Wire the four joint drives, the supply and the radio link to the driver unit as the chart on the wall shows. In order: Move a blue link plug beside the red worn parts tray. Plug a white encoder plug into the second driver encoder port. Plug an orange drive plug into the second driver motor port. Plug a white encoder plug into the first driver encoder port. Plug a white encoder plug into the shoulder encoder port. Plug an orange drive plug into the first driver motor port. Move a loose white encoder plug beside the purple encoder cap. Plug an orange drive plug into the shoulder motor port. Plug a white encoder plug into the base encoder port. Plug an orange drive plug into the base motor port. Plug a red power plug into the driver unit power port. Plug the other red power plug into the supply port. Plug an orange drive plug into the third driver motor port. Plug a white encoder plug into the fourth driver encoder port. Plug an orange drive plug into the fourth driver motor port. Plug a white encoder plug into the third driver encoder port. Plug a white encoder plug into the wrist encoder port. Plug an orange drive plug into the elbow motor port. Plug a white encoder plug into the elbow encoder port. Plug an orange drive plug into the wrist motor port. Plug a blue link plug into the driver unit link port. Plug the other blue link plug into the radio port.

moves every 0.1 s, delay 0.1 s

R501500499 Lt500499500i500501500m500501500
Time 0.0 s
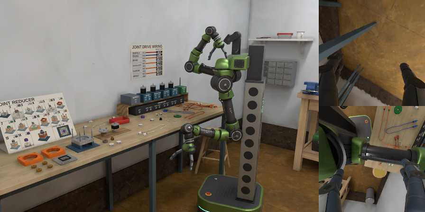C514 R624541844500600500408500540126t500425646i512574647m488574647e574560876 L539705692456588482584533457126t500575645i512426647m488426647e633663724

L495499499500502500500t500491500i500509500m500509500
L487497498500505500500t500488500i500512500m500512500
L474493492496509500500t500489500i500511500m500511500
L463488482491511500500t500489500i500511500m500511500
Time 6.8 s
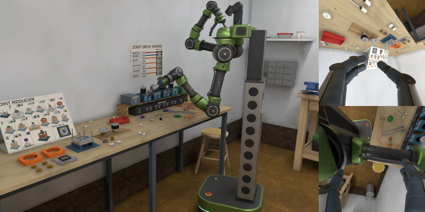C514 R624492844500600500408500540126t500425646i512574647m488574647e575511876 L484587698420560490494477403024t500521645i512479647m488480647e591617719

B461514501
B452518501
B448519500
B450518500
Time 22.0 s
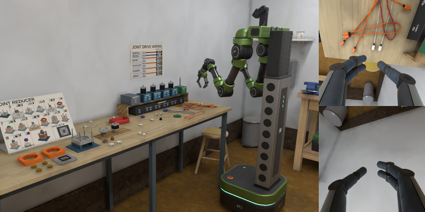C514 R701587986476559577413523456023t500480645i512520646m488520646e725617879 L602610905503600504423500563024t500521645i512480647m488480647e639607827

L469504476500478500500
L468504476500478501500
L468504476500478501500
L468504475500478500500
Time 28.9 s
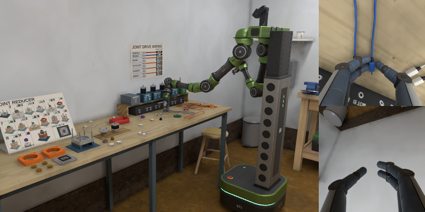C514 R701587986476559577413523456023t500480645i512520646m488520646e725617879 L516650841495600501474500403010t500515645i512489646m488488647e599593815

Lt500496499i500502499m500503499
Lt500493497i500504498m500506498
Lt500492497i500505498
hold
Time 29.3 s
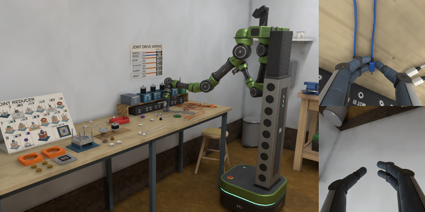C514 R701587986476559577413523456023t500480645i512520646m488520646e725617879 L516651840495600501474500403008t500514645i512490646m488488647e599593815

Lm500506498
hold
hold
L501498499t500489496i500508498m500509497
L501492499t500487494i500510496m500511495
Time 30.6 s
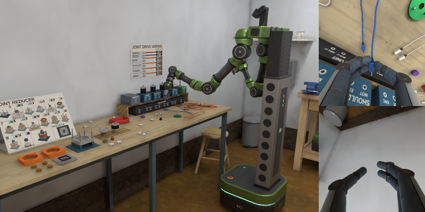C514 R701586986477559577413523456023t500480645i512520646m488520646e725617878 L516622841480597510471503404006t500512644i512490646m488488646e603597813

L495439508506503513500
L494439510506503513500
L494439511505503512500
L494439512505504512500
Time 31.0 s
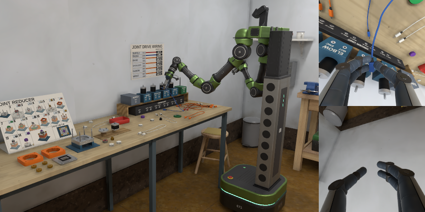C514 R701586986477559577413523456023t500480645i512520646m488520646e725617879 L514600844465592518467506406006t500512644i512490646m488488646e602596815

L493438512505504512500
L493439512506503512500
L494439512506503511500
L495439511505503510500
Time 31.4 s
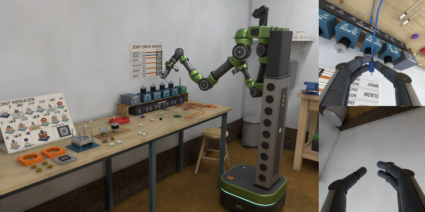C514 R701586986477559577413523456023t500480645i512520646m488520646e725617878 L511578849453584526462507408006t500512644i512490646m488488646e598590819

L496438510505503510500
L497438508505503510500
L499439507505503511500
L501439505505502511500
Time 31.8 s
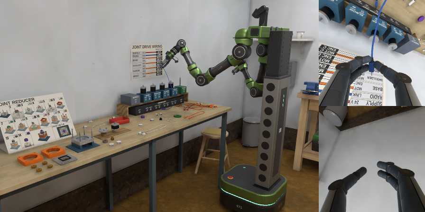C514 R701586986477559577413523456023t500480645i512520646m488520646e725617878 L509555853444576533458508410006t500512644i512490646m488488646e592582823

L502439502505502511500
L502439500505502510500
L502439499504502510500
L503439499504501509500
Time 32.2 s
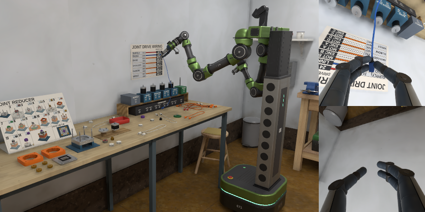C514 R701586986477559577413523456023t500480645i512520646m488520646e725617878 L509533854435566539454508411006t500512644i512490646m488488646e587573827

L503440499504501508500
L503442499503501508500
L502449499502501507500
L502457499502501506500
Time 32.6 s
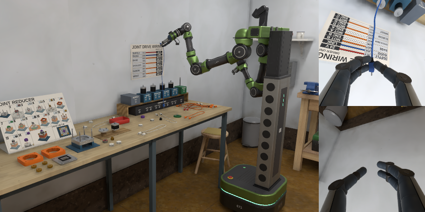C514 R701586986477559577413523456023t500480645i512520646m488520646e725617878 L509511855430557542452506412006t500512644i512490646m488488646e582561830

L502469499
L501479499501501502500
L501489499500501501500
hold
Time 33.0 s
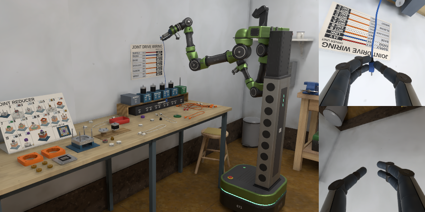C514 R701586986477559577413523456023t500480645i512520646m488520646e725617878 L509501855428554544451506413006t500512644i512490646m488488646e579552832

hold
hold
hold
hold
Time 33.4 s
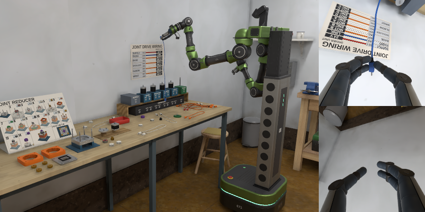C514 R701586986477559577413523456023t500480645i512520646m488520646e725617878 L509500855428553544451505413006t500512644i512490646m488488646e579552832

B500501500
B500505500
B500512500
B500519499
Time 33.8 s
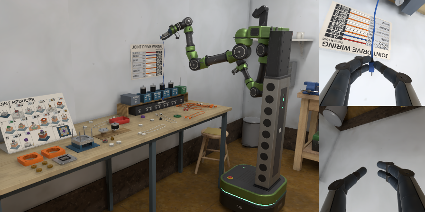C514 R700587985476560577413523456023t500480645i512520646m488520646e724617878 L509500854428553544451505413006t500512644i512490646m488488646e578552832

B500527499
B500534500
B500541500
B500546499
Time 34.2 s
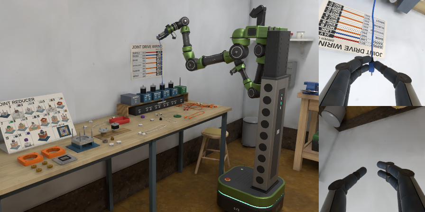C514 R692587976476559577413523456023t500480645i512520646m488520646e717617870 L500500845428553544451505413006t500512644i512490646m488488646e571552823

B500552498
B500556499
B500560499
B500564499
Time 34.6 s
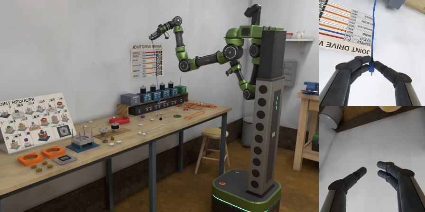C514 R677587959477559577413523456023t500480645i512520646m488520646e702617853 L484500829428553544450505413006t500512644i512490646m488488646e556552808

B500567498
B500568498
B500569499
B500569499
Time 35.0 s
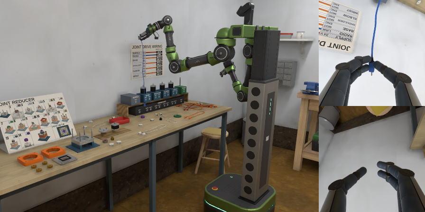C514 R657586937477559577413523457023t500480645i512520646m488520646e682617832 L464500808428553545450505414006t500512644i512490646m488488646e536552787

B500568498
B500567498
B500565499
B500561499
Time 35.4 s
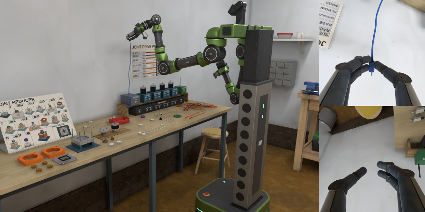C514 R637586915478559577413523457023t500480645i512520646m488520646e662617810 L444500787429553545449505414006t500512644i512490646m488488646e516552766

B500557499
B500552499
B500547499
B500541499
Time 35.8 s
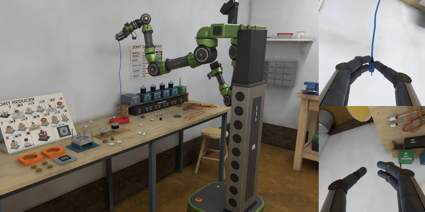C514 R621586897478559577413523457023t500480645i512520646m488520646e645617792 L427500769429553546449506414006t500512644i512490646m488488646e498552748

B500535499
B500528499
B500521500
B500514500
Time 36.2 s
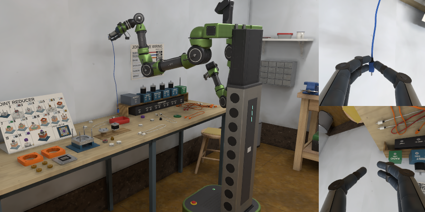C514 R611586887478559578413523458023t500480645i512520646m488520646e634617780 L417500760429553546449506414006t500512644i512490646m488488646e488552737

hold
hold
hold
hold
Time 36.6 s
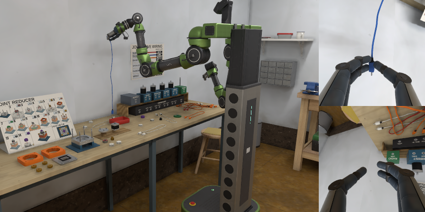C514 R610586886478559577413523457023t500480645i512520646m488520646e632617778 L416500758429553546449505414006t500512644i512490646m488488646e485552734

hold
hold
hold
hold
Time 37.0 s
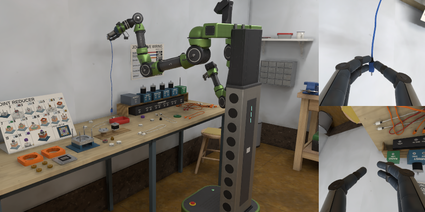C514 R610586886478559577413523457023t500480645i512520646m488520646e632617778 L416500758429553546449505414006t500512644i512490646m488488646e485552734

hold
hold
hold
hold
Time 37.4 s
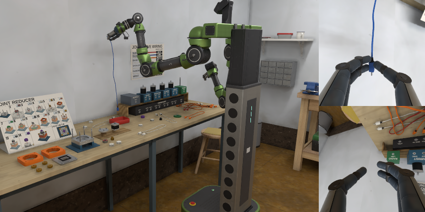C514 R610586886478559577413523457023t500480645i512520646m488520646e632617778 L416500758429553546449505414006t500512644i512490646m488488646e485552734

hold
hold
hold
hold
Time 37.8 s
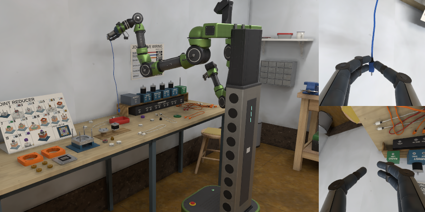C514 R610586886478559577413523457023t500480645i512520646m488520646e632617778 L416500758429553546449505414006t500512644i512490646m488488646e485552734

hold
hold
hold
hold
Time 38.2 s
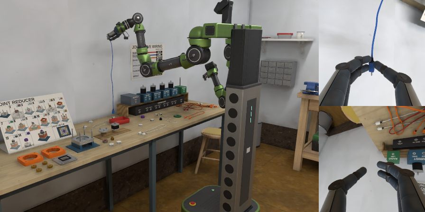C514 R610586886478559577413523457023t500480645i512520646m488520646e632617778 L416500758429553546449505414006t500512644i512490646m488488646e485552734

hold
hold
hold
hold
